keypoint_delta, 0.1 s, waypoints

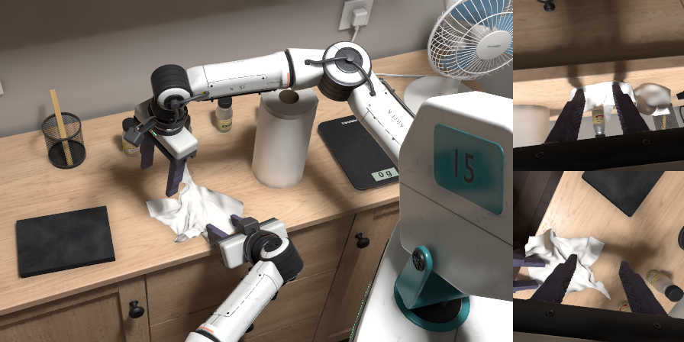R -108 1008 833, -11 99 6, -68 -12 72, 70. L 26 1104 789, -38 61 69, -88 0 -48, 46. Camera 1962, 7 76 65, 100 -9 0

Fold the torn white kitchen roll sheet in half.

R501533496458492548534504465 L499501500501500500501500500
